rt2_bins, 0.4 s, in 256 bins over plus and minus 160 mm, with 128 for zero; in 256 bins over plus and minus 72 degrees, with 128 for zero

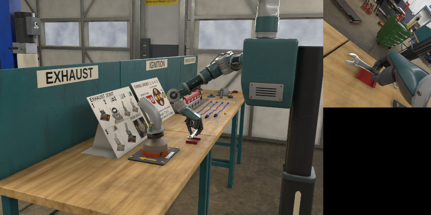R 384 -355 53, -6 0 -100, -100 -6 6, 12, tips 15 32 124, 24 59 126, 7 59 125, -10 40 58, -21 40 53. Base. Camera -5 1110 491, 36 -91 -20, -93 -37 2

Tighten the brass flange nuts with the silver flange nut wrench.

0 98 181 190 128 126 160 255 128 128 128 128 128 128 128 128 128 128 129 126 128 129 127 128 128 128
